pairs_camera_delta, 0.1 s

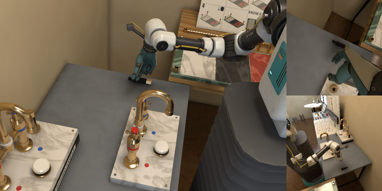R -34 -77 1271, -43 90 9, 15 -3 99, 40, tips 15 19 124, 24 74 125, 7 74 125, -10 41 66, -21 39 60. Base. Camera 938, 8 -72 -69

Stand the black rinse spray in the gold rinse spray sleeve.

position x=+12 y=-5 z=+32 rotation rx=+9.4 ry=+1.4 rz=-0.5 grip=+1 thumb thumb_x=+0 thumb_y=+0 thumb_z=+0 middle middle_x=+0 middle_y=+0 middle_z=+0 ring ring_x=+0 ring_y=+0 ring_z=-1 little little_x=+0 little_y=+0 little_z=-1 | base forward=+0 left=+0 turn_left=+0.0
